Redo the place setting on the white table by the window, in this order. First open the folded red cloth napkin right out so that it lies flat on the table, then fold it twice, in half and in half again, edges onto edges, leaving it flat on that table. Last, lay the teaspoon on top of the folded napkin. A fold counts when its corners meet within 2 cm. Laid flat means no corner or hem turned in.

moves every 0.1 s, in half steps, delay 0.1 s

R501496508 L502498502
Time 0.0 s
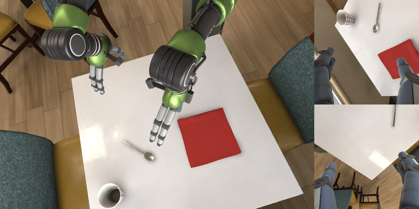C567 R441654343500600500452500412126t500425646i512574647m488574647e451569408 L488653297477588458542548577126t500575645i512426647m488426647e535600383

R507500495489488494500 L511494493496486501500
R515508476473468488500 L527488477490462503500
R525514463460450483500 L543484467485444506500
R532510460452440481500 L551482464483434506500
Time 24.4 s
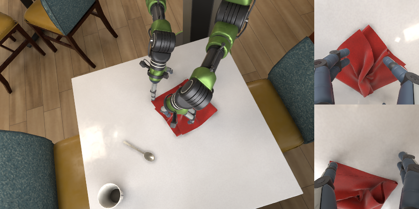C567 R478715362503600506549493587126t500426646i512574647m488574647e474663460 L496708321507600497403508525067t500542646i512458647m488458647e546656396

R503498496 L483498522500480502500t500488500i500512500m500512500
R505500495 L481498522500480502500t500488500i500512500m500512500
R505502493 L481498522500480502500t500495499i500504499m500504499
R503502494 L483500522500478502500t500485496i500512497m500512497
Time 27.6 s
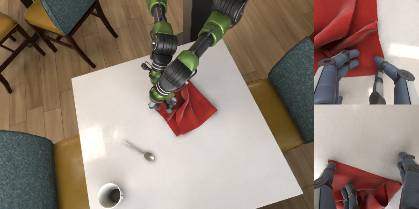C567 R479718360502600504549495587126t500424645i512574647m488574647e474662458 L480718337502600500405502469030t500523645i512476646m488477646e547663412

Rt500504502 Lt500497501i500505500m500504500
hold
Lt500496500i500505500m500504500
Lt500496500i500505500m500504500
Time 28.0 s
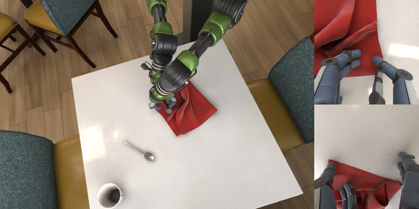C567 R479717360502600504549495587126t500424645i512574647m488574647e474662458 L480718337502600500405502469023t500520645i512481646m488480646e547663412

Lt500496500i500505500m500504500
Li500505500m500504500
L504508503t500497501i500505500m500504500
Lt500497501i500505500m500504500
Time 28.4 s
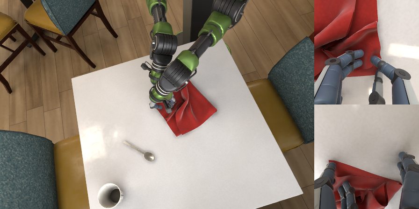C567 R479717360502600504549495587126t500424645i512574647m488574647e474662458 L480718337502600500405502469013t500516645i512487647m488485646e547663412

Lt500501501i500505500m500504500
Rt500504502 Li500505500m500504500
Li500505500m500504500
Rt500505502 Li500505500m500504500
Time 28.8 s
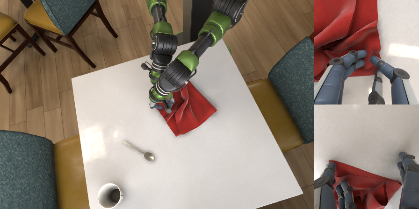C567 R479717360502600504549495587126t500424646i512574647m488574647e474662458 L480718337502600500405502469008t500516645i512492647m488490646e547663412

Li500505500m500504500
Rt500505501 Li500505500m500504500
Li500505499m500504500
Li500504500m500505500
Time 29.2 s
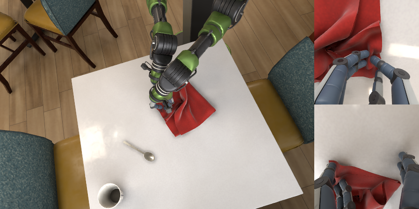C567 R479718360503600504549495587126t500425645i512574647m488574647e474662458 L480718337502600500405502469003t500516645i512498647m488494646e547663412

Rt500505502 Li500502500m500505500
Lt500499500m500501500
Lt500494498i500505498m500503498
Rt500505503 Lt500488496i500509496m500507496
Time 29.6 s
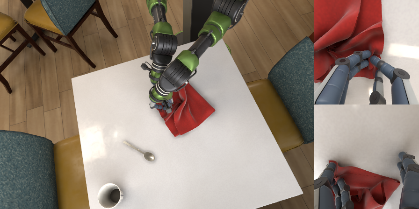C567 R479718360503600504549495587126t500424645i512574647m488574647e474662458 L480718337502600500405502469000t500515645i512501646m488498646e547663412

Lt500486494i500510494m500510495
hold
Rt500505502 Lt500488495m500508496
hold
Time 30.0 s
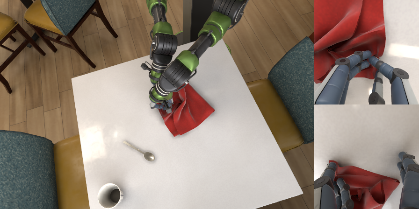C567 R479717360502600504549495587126t500425646i512574647m488574647e474662458 L480718337503600500405503469000t500513644i512501645m488500645e547663412

hold
hold
hold
hold
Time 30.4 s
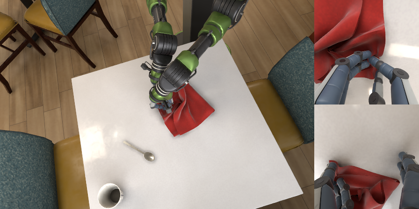C567 R479717360502600504549496587126t500425646i512574647m488574647e474662458 L480718337503600500405503469000t500512644i512501645m488500645e547663412

hold
hold
hold
hold
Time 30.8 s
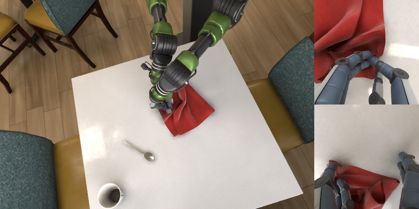C567 R479717360502600504549496587126t500425646i512574647m488574647e474662458 L480718337503600500405503469000t500512644i512501645m488500645e547663412

L504500503
L504496503
hold
L502496500
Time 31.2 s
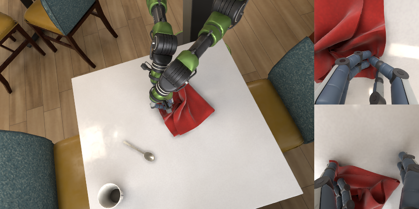C567 R479717359502600504549496587126t500425646i512574647m488574647e474662458 L481718337503600501405503469000t500512644i512501645m488500645e547663412

Rt500504501
hold
hold
L500498502
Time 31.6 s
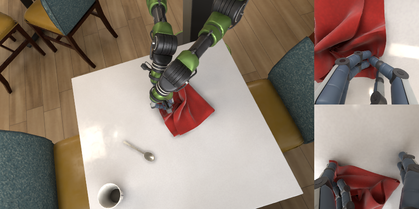C567 R479718359502600504549495587126t500425645i512574647m488574647e474663458 L481718337503600501405503469000t500512644i512501645m488500645e547663412

hold
L500498502t500490496i500509496m500506497
L502496500499502504500t500493498i500507497m500504498
Rt500505502 L506494497497502506500t500495499i500505498m500502499
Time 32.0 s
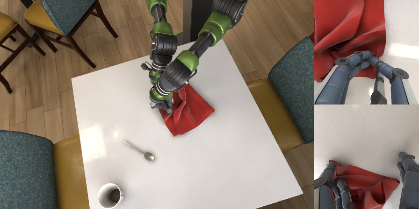C567 R479718360502600504549495587126t500425645i512574647m488574647e474662458 L481717337503600501405503469000t500512644i512501646m488500645e547663412

L511490493t500496499i500504498m500501499
L515488492t500497499
Rt500505503 L520484487t500498500i500503499m500501500
L526480483
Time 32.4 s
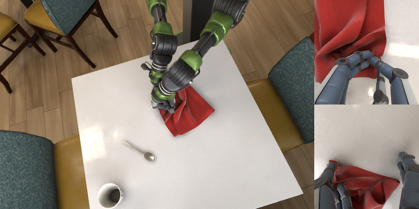C567 R479718359502600504549495587126t500425645i512574647m488574647e474662458 L483716335501600500405500470000t500512644i512501646m488499645e548663412

L531476480t500499500m500501500
L533474478
L535472477i500502499
L536470475
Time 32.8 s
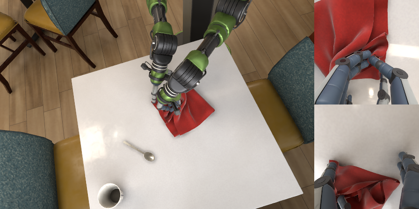C567 R479717359502600504549496587126t500425646i512574647m488574647e474662458 L488712332500600500405500470000t500513645i512501646m488499646e549663411

Rt500504501 L540468475
L540464473
L542458471
L544454472
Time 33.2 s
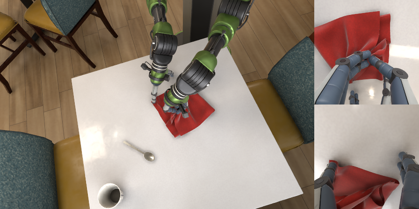C567 R479717359502600504549496587126t500425645i512574647m488574647e474663458 L495706327500600500405500470000t500513645i512501646m488499646e551663409

L549448468
L547448468
L533462478
hold
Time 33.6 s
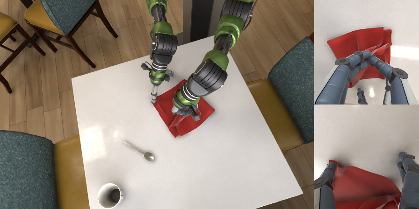C567 R479717359502600504549495587126t500425645i512574647m488574647e474662458 L504697321500600500405500470000t500513645i512501646m488499646e552661405

hold
hold
hold
hold
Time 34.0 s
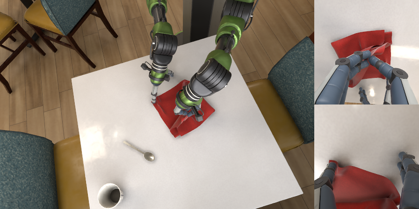C567 R479717359502600504549495587126t500425645i512574647m488574647e474662458 L505696321501600500405501470000t500513645i512501646m488499646e552661404

hold
Rt500504502
R499500506504504497500t500510501i500492500m500492500
R499488506504510499500t500513500i500488500m500488500
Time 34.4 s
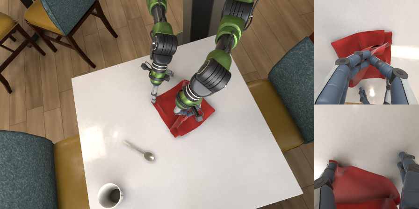C567 R479717360503600504549495587126t500426646i512571647m488571647e474663458 L505696321501600500405501470000t500513645i512501646m488499646e552661404

R499478504504516499500i500489500m500489500
R502470502502518500500t500511499i500490499m500490499
R502470500500518500500t500511500i500489500m500489500
R500478502500518500500t500512500i500489500m500489500
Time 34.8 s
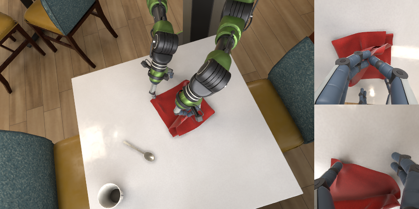C567 R479713360503600505558494581097t500442645i512556647m488556647e475662457 L505696321501600500405501470000t500513645i512501646m488499646e552661404

R498486500500518500500t500512500i500488500m500488500
R497492496500518502500t500512500i500489500m500489500 L500498502
R497494494498518502500t500512500i500489500m500489500
R495494489498518502500t500512500i500488500m500488500
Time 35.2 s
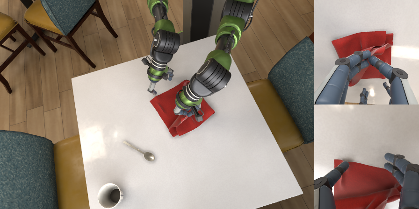C567 R478712359503600504567495574068t500457646i512542647m488542647e475661455 L505696321501600500405501470000t500513645i512501646m488499646e552661404

R494492487498518502500t500512500i500488500m500488500
R490494483500518502500t500512500i500488500m500488500
R489496480500518502500t500504500i500496500m500496500
R489496478498518500500t500509498i500493499m500493499
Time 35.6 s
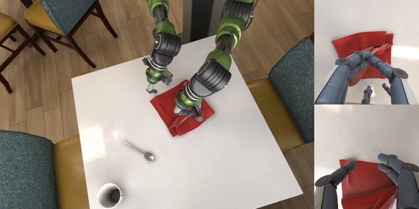C567 R477711356503600503574496567043t500470646i512530647m488530647e476659451 L505696321501600500405501470000t500513645i512501646m488499646e552661404

R487496476498518500500t500504500i500496500m500496500
R488494472498518500500t500507499i500494499m500494499
R486496470500518502500t500517494i500486496m500486496
R484498470498518502500t500503500i500497500m500497500
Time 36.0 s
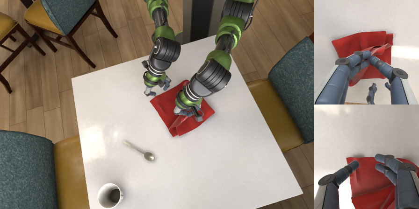C567 R475710351503600502581496558025t500480643i512522645m488522645e476656446 L505696321501600500405501470000t500513645i512501646m488499646e552661404

R487498476498514502500t500494502i500502501m500502501
R492498487
R497498496500504500500
hold
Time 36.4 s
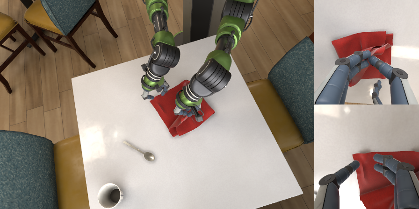C567 R473710347502600501585497553031t500475645i512523646m488523646e476654442 L505696321501600500405501470000t500513645i512501646m488499646e552661405

hold
hold
R503524494500496500500
R504544486500494500500
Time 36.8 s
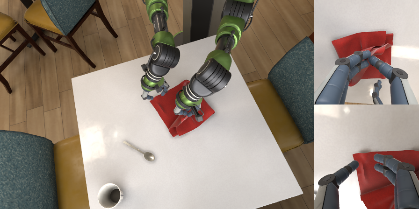C567 R473711347502600501585497553032t500475645i512524646m488524646e476654441 L505696321501600500405501470000t500513645i512501646m488499646e552661405

R504550488
R501536494
R500520500
hold
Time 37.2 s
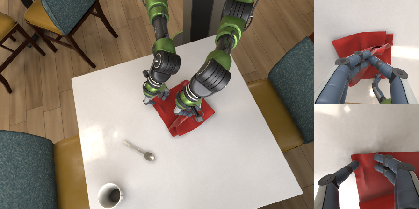C567 R474718345502600501584497554031t500476645i512524646m488524646e476652439 L505696321501600500405501470000t500513645i512501646m488499646e552661404

R501508504500500500500
hold
hold
Rt500502501i500496500m500496500
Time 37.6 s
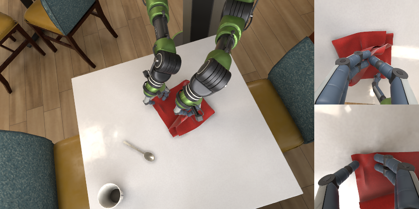C567 R474718344501600501584498554031t500476645i512524646m488524646e476652439 L505696321501600500405501470000t500513645i512501646m488499646e552661404

R499508506t500503501
Ri500496500m500496500
Rt500504500i500496500m500496500
Rt500504500i500496500m500496500
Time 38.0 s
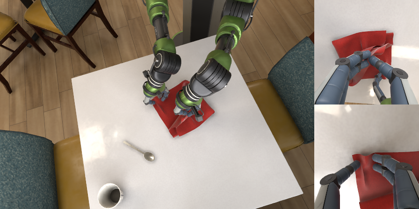C567 R474718344501600501584499555023t500479645i512519646m488519646e476652439 L505696321501600500405501470000t500513645i512501646m488499646e552661404

R501508506t500504500i500496500m500496500
R501508506t500503500i500496500m500496500
Rt500503501i500496501m500496501
Rt500503501i500496500m500496500
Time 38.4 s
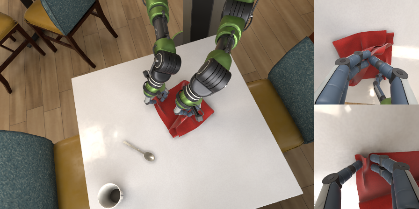C567 R474718344502600501584498555014t500484645i512514646m488514646e476652439 L505696321501600500405501470000t500513645i512501646m488499646e552661404

Rt500503501i500496500m500496500
Rt500504501i500495500m500495500
hold
Rt500504500i500496500m500495500
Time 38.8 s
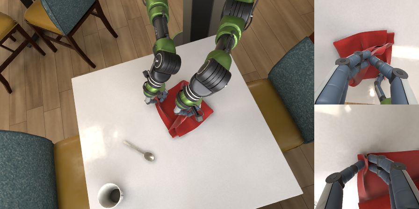C567 R474718344502600501584498555003t500489645i512509646m488509647e476652439 L505696321501600500405501470000t500513645i512501646m488499646e552661404

Rt500504500i500495500m500495500
Rm500495500
Rt500503501i500496500m500496500
Rt500499500i500495500m500495500
